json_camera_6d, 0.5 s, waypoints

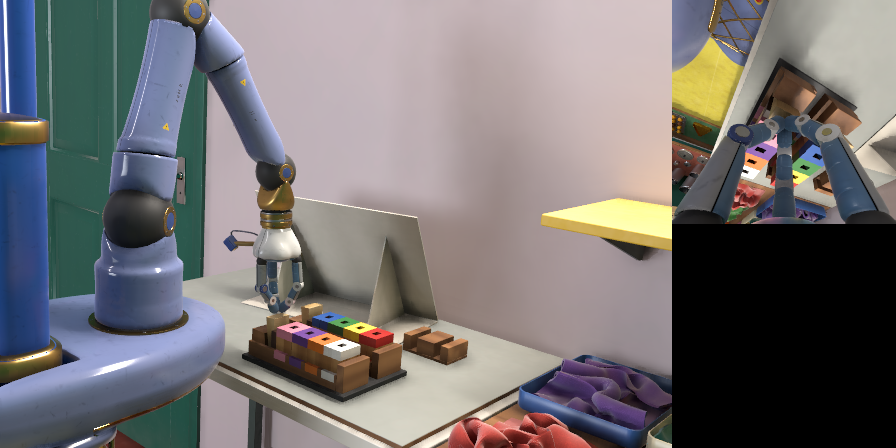R -111 152 1464, 0 99 15, 67 -11 73, 0, tips 0 -7 147, 7 5 147, -7 5 146. Base. Camera 574, 6 -98 -20
{"arm": {"position": [-0.111, 0.152, 1.464], "rotation": [-0.743, -0.103, 0.662, 0.670, -0.112, 0.734], "gripper": 0.000, "thumb": [0.000, -0.007, 0.147], "index": [0.007, 0.005, 0.147], "middle": [-0.007, 0.005, 0.146]}, "base": [0.000, 0.000, 0.000]}

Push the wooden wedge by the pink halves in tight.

{"arm": {"position": [-0.110, 0.150, 1.465], "rotation": [-0.743, -0.103, 0.662, 0.670, -0.109, 0.735], "gripper": 0.009, "thumb": [0.000, -0.017, 0.145], "index": [0.010, 0.006, 0.147], "middle": [-0.010, 0.006, 0.146]}, "base": [0.000, 0.000, 0.000]}
